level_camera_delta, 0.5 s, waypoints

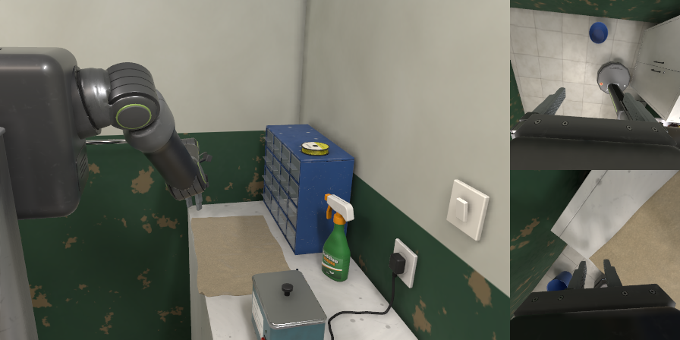R -192 620 1359, 7 99 11, 84 0 -53, 32. L -818 205 901, 0 100 0, 98 0 22, 110. Camera 1576, 1 34 94, 100 -3 0

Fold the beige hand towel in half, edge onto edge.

R499543504489501505500 L500500501
